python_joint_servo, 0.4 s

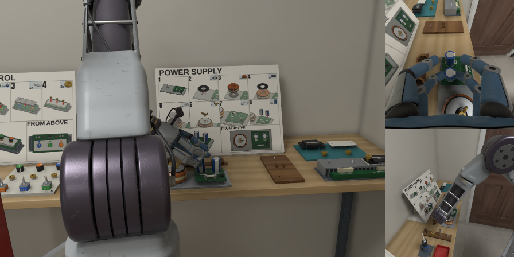R joints -41 46 106 113 -63 58, 823 183 69, 46 -69 -56, -83 -56 1, 40, tips 18 -28 147, 18 28 146, -18 17 145, -18 -16 145. Torso joints 380. Base. Camera -15 -300 476, 81 49 -32, 51 -86 -2
arm.servo_j([-0.709, 0.809, 1.847, 1.971, -1.102, 1.010])
arm.gripper.move(0.040)
arm.move_thumb(0.018, -0.028, 0.147)
arm.move_index(0.018, 0.028, 0.146)
arm.move_middle(-0.018, 0.017, 0.145)
arm.move_ring(-0.018, -0.016, 0.145)
torso.move(0.380)
base.move(0.000, 0.000, 0.000)

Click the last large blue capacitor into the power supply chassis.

arm.servo_j([-0.707, 0.813, 1.843, 1.969, -1.099, 1.012])
arm.move_middle(-0.018, -0.017, 0.128)
arm.move_ring(-0.018, 0.017, 0.127)
